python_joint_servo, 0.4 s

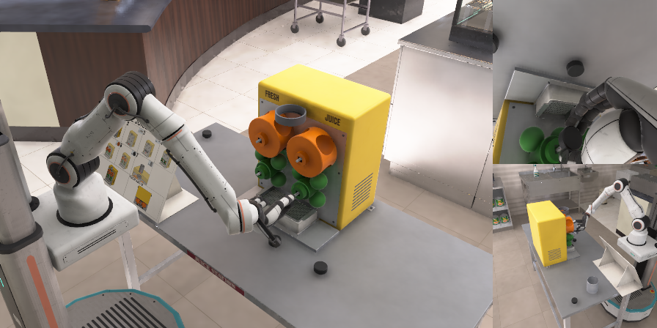R joints 70 37 105 47 78 58, 495 -453 166, 100 -2 -1, 0 51 -86, 33, tips 22 39 176, 33 94 178, 9 93 177, -14 61 79, -31 60 72. Torso joints 505. Base. Camera -469 -1208 1135, 60 57 -56, 69 -73 -1
arm.servo_j([1.226, 0.638, 1.832, 0.818, 1.357, 1.005])
arm.gripper.move(0.033)
arm.move_thumb(0.022, 0.039, 0.176)
arm.move_index(0.033, 0.094, 0.178)
arm.move_middle(0.009, 0.093, 0.177)
arm.move_ring(-0.014, 0.061, 0.079)
arm.move_little(-0.031, 0.060, 0.072)
torso.move(0.505)
base.move(0.000, 0.000, 0.000)

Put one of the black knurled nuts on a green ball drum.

arm.servo_j([1.222, 0.637, 1.835, 0.821, 1.355, 1.005])
arm.gripper.move(0.019)
arm.move_thumb(0.023, 0.052, 0.173)
arm.move_index(0.032, 0.088, 0.176)
arm.move_middle(0.009, 0.086, 0.176)
arm.move_ring(-0.014, 0.062, 0.079)
